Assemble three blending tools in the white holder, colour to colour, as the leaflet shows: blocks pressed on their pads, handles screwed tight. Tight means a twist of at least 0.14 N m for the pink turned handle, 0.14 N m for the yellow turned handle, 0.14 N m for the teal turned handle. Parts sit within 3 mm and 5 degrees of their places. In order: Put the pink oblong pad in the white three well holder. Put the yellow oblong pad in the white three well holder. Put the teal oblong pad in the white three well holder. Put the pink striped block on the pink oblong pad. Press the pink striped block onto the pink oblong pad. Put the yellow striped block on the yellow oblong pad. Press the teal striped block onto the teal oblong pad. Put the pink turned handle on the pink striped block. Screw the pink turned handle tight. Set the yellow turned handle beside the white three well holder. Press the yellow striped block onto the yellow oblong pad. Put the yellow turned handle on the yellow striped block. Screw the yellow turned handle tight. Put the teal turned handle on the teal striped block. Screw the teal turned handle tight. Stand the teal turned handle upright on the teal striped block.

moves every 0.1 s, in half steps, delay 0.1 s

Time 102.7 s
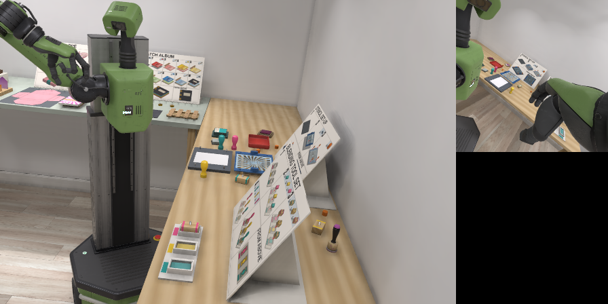C522 R387571541517598513598481511059t515509625i524584625m506584625r490540566e316538587

B500500411
B500500410
B500500411
B501500411
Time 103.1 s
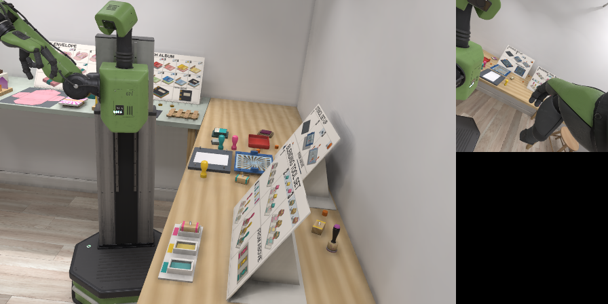C522 R362571549520598508597481486059t515509625i524584625m506584625r490540566e305538612

B501500413
B500500415
B500500417
B500500418
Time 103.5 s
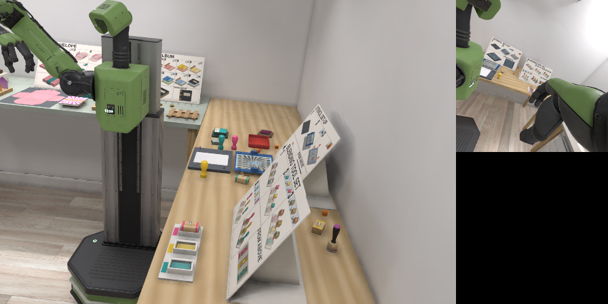C522 R340571562521598503591481462059t515509625i524584625m506584625r490540566e301538638

B500500422
B500500425
B500500429
B500500433
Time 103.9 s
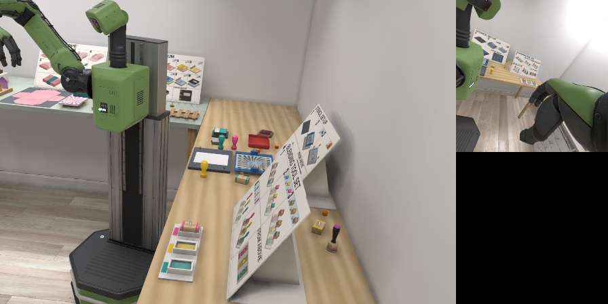C522 R324571580521598498579481442059t515509625i524584625m506584625r490540566e303538662

B500500438
B500500442
B500500447
B500500452
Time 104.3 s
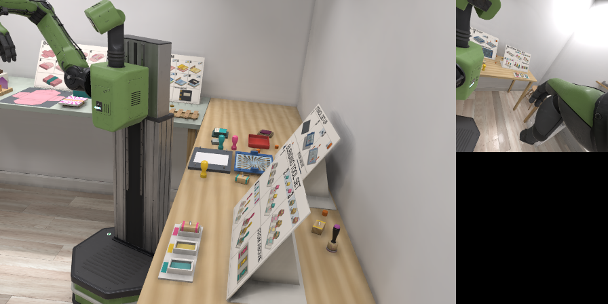C522 R314571596521598494567481428059t515509625i524584625m506584625r490540566e309538681

B501500457
B500501463
B500501469
B500501475
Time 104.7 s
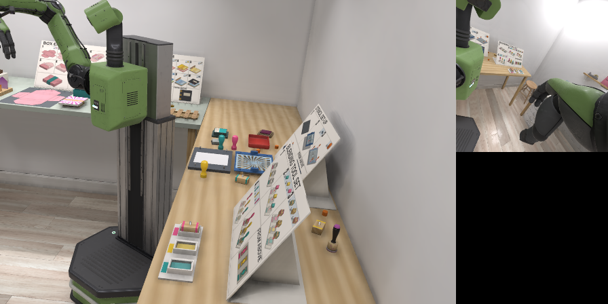C522 R309571609520598491557481420059t515509625i524584625m506584625r490540566e316538695

B500501481
B500501487
R501502499
hold
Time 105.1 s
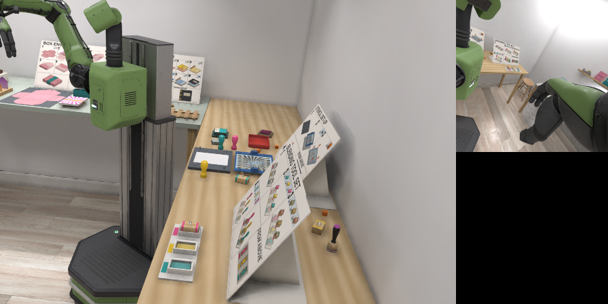C522 R308571614519598490553481417059t515509625i524584625m506584625r490540566e318538699

B502501504
B503501510
B505501515
B506501519
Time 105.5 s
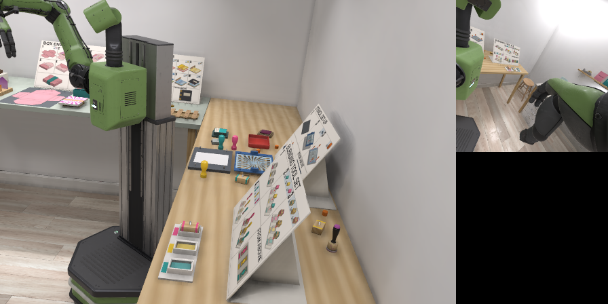C522 R308571612519598490554481418059t515509625i524584625m506584625r490540566e317538697

B508501522
B509501526
B511501530
B513501534
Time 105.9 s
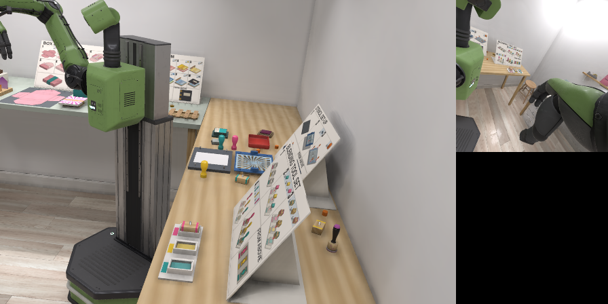C522 R308571603520598492559481422059t515509625i524584625m506584625r490540566e312538688

B514501539
B515501543
B516501547
B518501550
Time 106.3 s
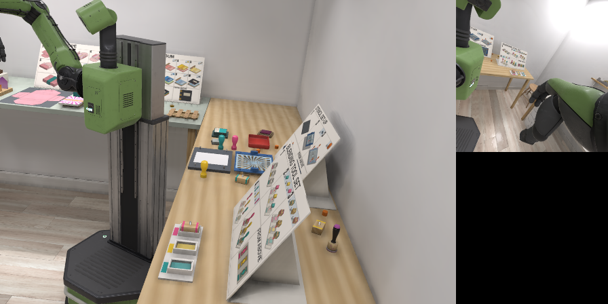C522 R310571585521598494569481430059t515509625i524584625m506584625r490540566e301538667

B519501554
B520502558
B521502562
B523502564
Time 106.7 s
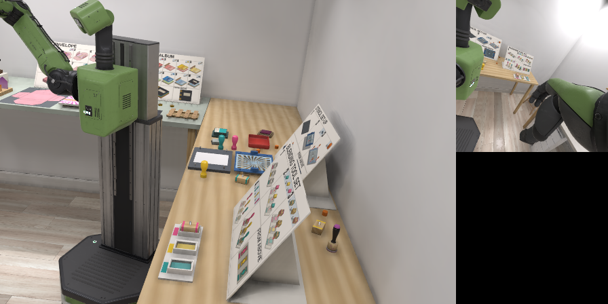C522 R315571566521598497578481441059t515509625i524584625m506584625r490540566e295538649

B524502566
B524502570
B525502572
R503500500 B526502574
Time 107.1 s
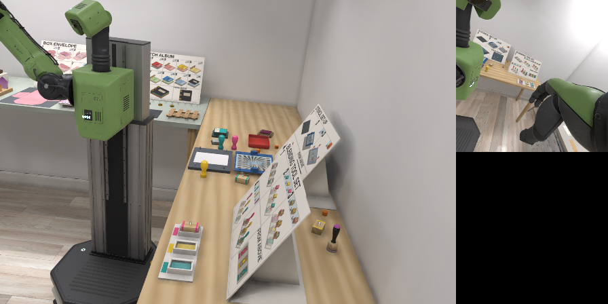C522 R326571540521598502589481458059t515509625i524584625m506584625r490540566e290538618

B527502576
B528502578
B528503581
B529503583
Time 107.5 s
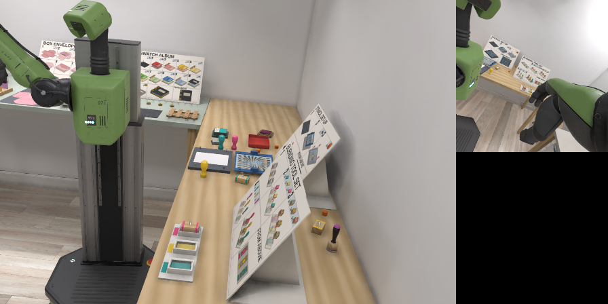C522 R345571515520598507596481479059t515509625i524584625m506584625r490540566e293538582

B529503583
B529503582
R501500501 B530503584
B530503584
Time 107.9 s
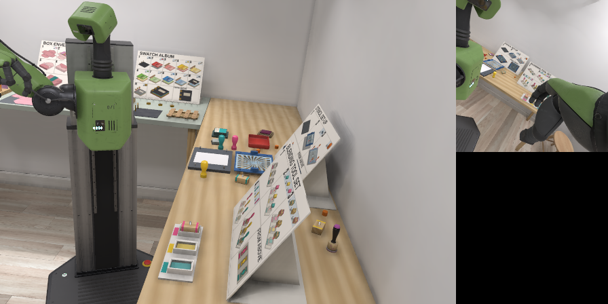C522 R373571493518598512598481505059t515509625i524584625m506584625r490540566e305538545

B530503585
B530503586
B530503585
B530503585
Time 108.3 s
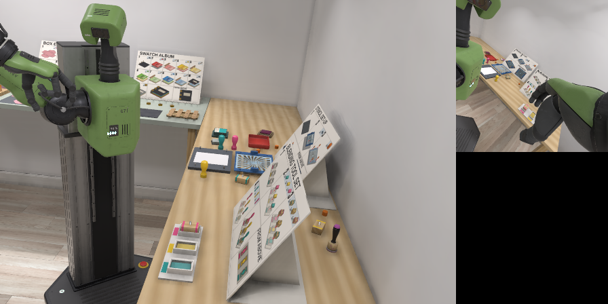C522 R410571477514598516592481533059t515509625i524584625m506584625r490540566e333538503

B530503584
B530503584
B530503583
B529503581
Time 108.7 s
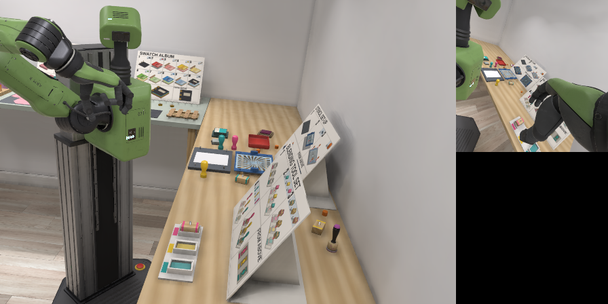C522 R446571473509598520580481556059t515509625i524584625m506584625r490540566e365538477

B528502579
B528502578
B527502577
B526502575
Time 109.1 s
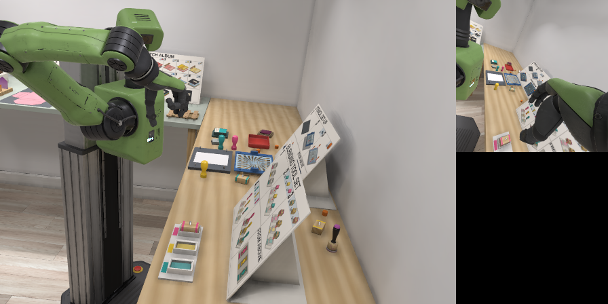C522 R476571477505598521566481572059t515509625i524584625m506584625r490540566e391538465

B526502573
B525502571
B524502568
B523502566
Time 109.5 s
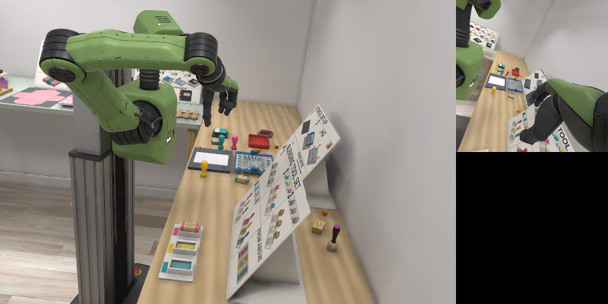C522 R505571487500598521548481586059t515509625i524584625m506584625r490540566e425538457

B522502563
B521502559
B520502557
B519501553
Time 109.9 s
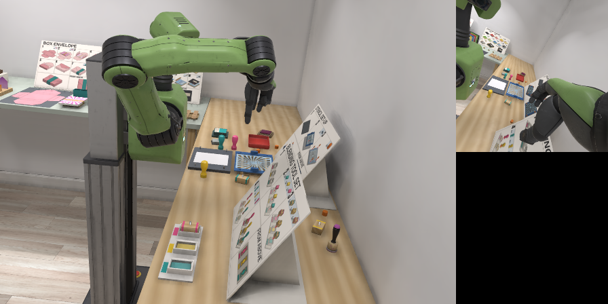C522 R528571502496598521531481593059t515509625i524584625m506584625r490540566e455538456

B518501549
B516501546
B515501543
B513501539
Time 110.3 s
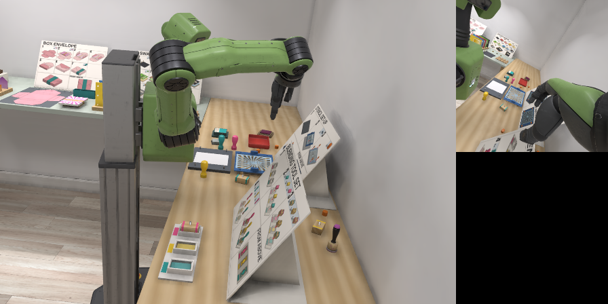C522 R544571516492598520516481597059t515509625i524584625m506584625r490540566e479538460

B512501535
B510501532
R499498499 B509501528
B508501524
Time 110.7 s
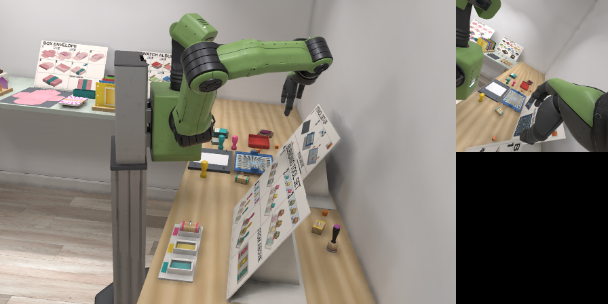C522 R553571527490598519506481598059t515509625i524584625m506584625r490540566e495538464

B506501519
B504501515
B503501511
hold
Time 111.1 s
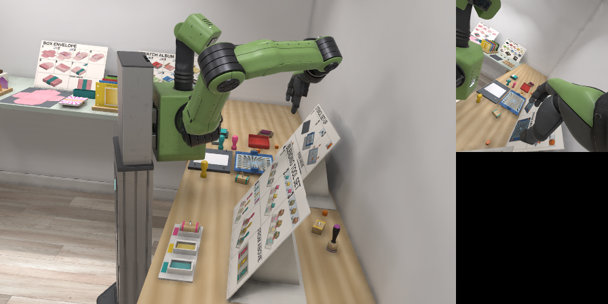C522 R558571533489598518500481598059t515509625i524584625m506584625r490540566e504538468

hold
hold
B500500500
B500500494
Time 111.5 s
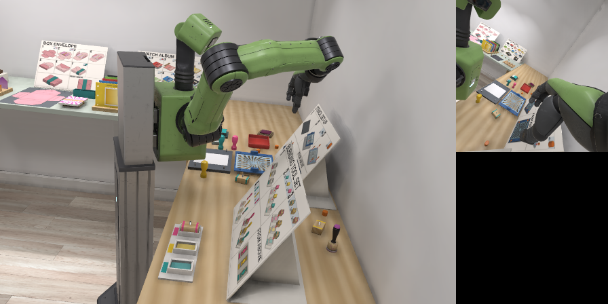C522 R558571534489598518499481598059t515509625i524584625m506584625r490540566e504538468

B500500482
B500500471
B500500472
B499500484
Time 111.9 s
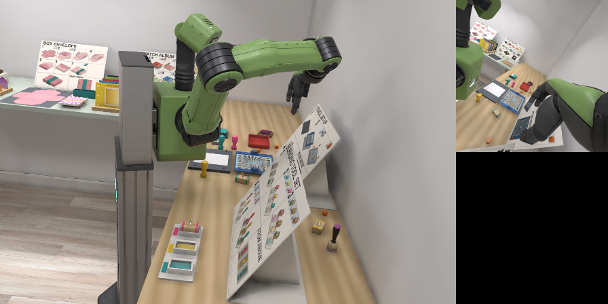C522 R556571528490598519505481598059t515509625i524584625m506584625r490540566e498538465

B494500496
B487500502
B485500504
hold
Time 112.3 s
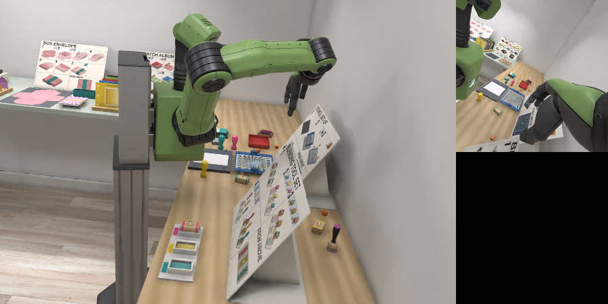C522 R552571525491598519507481598059t515509625i524584625m506584625r490540566e492538463

hold
hold
hold
hold
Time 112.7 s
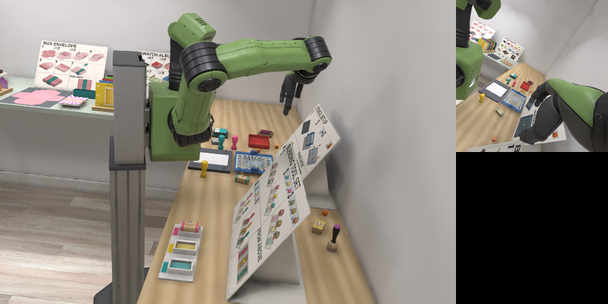C522 R552571527490598519506481598059t515509625i524584625m506584625r490540566e493538464

hold
hold
hold
hold
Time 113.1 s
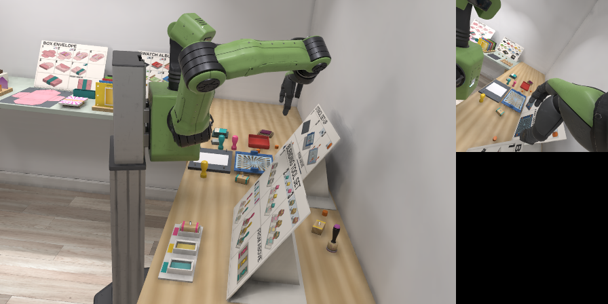C522 R551571526491598519506481598059t515509625i524584625m506584625r490540566e493538464

hold
R516510502501502501500
R535524502501506504500
R558542503501508507500
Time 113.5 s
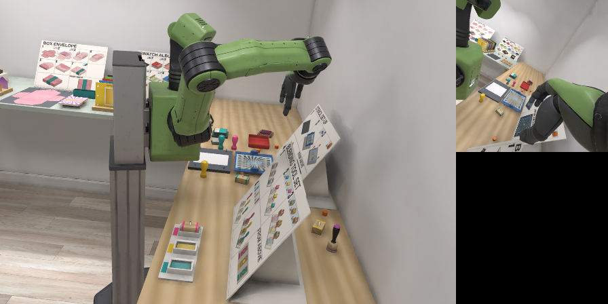C522 R553572526490598520508481598059t515509625i524584625m506584625r490540566e495538464

R572558500503510509500
R576572499503512509500
R575580494501514510500
R569586491500514508500
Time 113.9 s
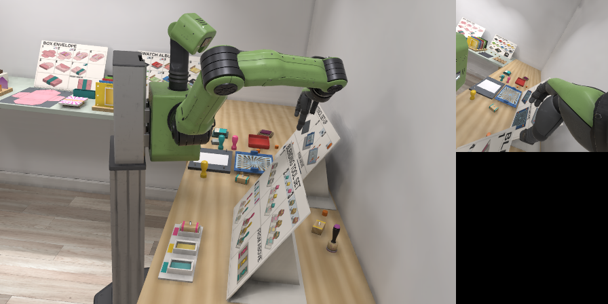C522 R567585526485596522516480597059t515509625i524584625m506584625r490540566e509540466

R567592489498514507500
R561594486496514507500
R556592483494514506500
R550592480493514504500
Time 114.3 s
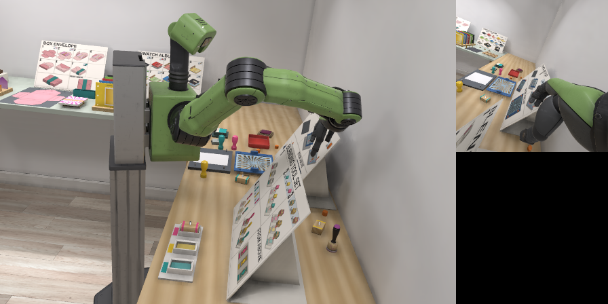C522 R580605523481595523527483595059t515509625i524584625m506584625r490540566e521546467

R544596477491514505500
R537598475491514505500
R529600472491514505500
R522596471490512507500
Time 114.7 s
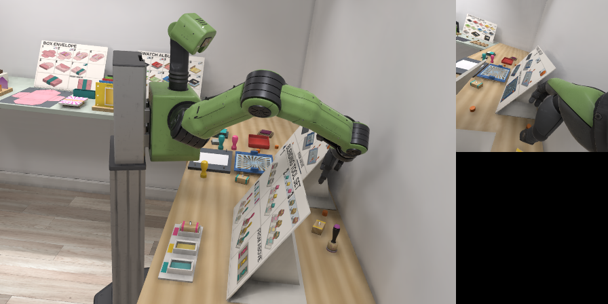C522 R589625517479596520537489592059t515509625i524584625m506584625r490540566e531553468

R515588469490510507500
R510574473491508505500
R506562477491506503500
R505548482493504501500
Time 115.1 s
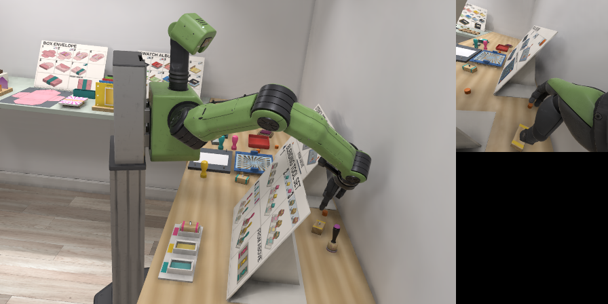C522 R591641512475596516543496590059t515509625i524584625m506584625r490540566e535559469

R502532487496504501500
R502516493
hold
hold
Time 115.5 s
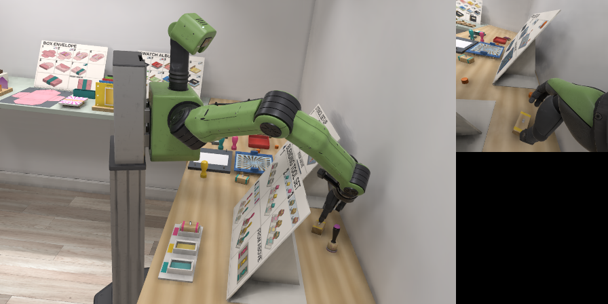C522 R592649508475596514546499589059t515509625i524584625m506584625r490540566e538562469

hold
hold
R497516503497498497500
R494532506496498496500
R493538507494500494500
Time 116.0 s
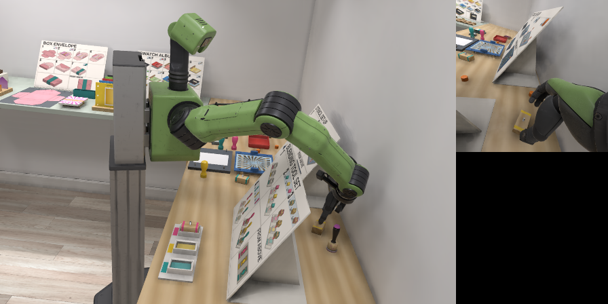C522 R591652509476596512545500589059t515509625i524584625m506584625r490540566e538563469

R493534507496500493500
R493528507497500494500
R493524504497500494500
R497516503
